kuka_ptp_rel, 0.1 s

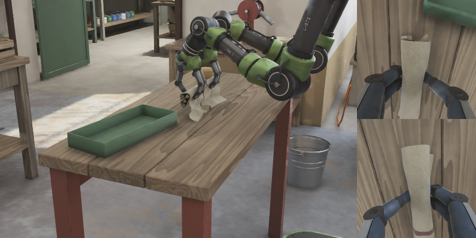R joints -20 12 104 -11 -84 -163, 543 -74 72, -10 0 -99, -99 0 10, 14, tips 0 -15 144, 12 16 146, -12 16 146. L joints -19 12 105 -11 -84 -163, 543 78 73, -10 0 -100, 100 1 -10, 15, tips 0 15 145, 12 -17 146, -12 -18 146. Torso joints 599. Base. Camera -87 1468 511, 41 -85 -33, -90 -44 -1

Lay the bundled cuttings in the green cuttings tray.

R: PTP_REL {A1 0.21, A2 1.42, A3 -0.75, A4 0.46, A5 -2.42, A6 -0.36}
R: GRIP(0.2)
L: PTP_REL {A1 0.31, A2 1.40, A3 -0.75, A4 0.74, A5 -2.35, A6 -0.29}
L: GRIP(0.4)
